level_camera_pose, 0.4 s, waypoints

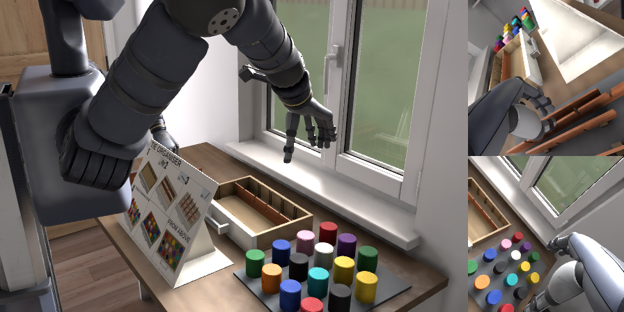R 142 346 875, 0 100 0, 63 0 77, 96, tips 15 -12 123, 21 106 124, 4 106 125, -13 107 122, -28 104 102. L -268 652 1484, 1 100 0, -58 1 81, 8, tips 15 -35 125, 23 -58 126, 7 -58 125, -10 -40 66, -22 -39 59. Camera 753, -1 38 93, 100 2 0
R535586469500600500563500577096t500500500i500500500m500500500r500500500l500500500 L433663621501600500442501581008t500500500i500500500m500500500r500500500l500500500

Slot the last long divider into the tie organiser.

L431667621500600500441500581008
